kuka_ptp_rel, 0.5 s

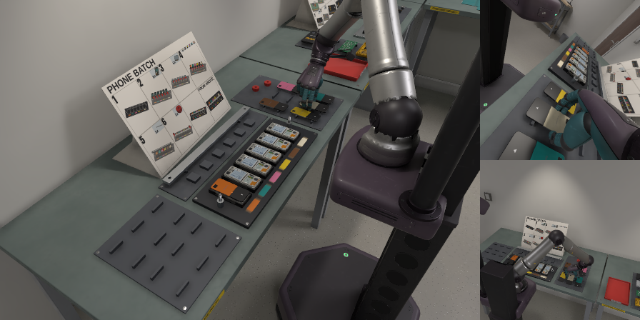R joints 51 49 0 85 23 77 -152, 375 -283 9, 0 0 -100, 0 100 0, 40, tips 15 19 124, 24 74 125, 7 75 125, -10 40 61, -20 39 55. Torso joints 680. Camera 5 819 737, 39 -64 -67, -85 -52 0

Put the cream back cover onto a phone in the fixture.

PTP_REL {A1 0.07, A2 -1.07, A3 0.02, A4 0.30, A5 -0.09, A6 0.72, A7 0.26}
GRIP(25.6)
SET_ring({ring_x -0.7, ring_y 1.4, ring_z -4.6})
SET_little({little_x -1.0, little_y 1.1, little_z -2.7})
